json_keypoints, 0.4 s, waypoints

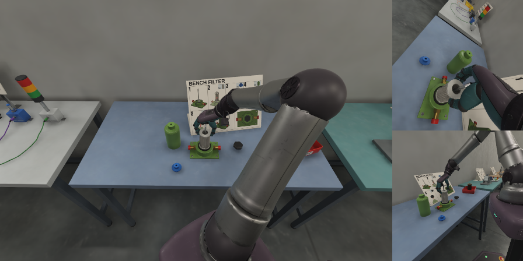R 477 -177 141, -1 1 -100, 68 73 0, 44, tips 16 16 124, 24 76 126, 7 74 125, -10 43 56, -22 42 51. Base. Camera 12 115 742, 60 -32 -73, -47 -88 0
{"arm": {"points": [478.0, -178.5, 261.4, 454.9, -200.9, 141.4, 498.9, -153.9, 141.4], "thumb": [15.7, 15.7, 124.4], "index": [24.2, 75.6, 125.6], "middle": [6.7, 74.5, 125.4], "ring": [-9.8, 43.2, 55.9], "little": [-22.0, 42.4, 50.8]}, "base": [0.0, 0.0, 0.000]}

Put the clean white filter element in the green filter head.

{"arm": {"points": [478.1, -177.4, 256.8, 460.4, -195.7, 136.9, 494.2, -159.6, 136.6], "thumb": [18.0, 39.8, 119.3], "index": [22.7, 63.2, 123.5], "middle": [6.2, 61.9, 121.5], "ring": [-9.9, 43.4, 55.9], "little": [-21.4, 41.5, 51.5]}, "base": [0.0, 0.1, 0.000]}
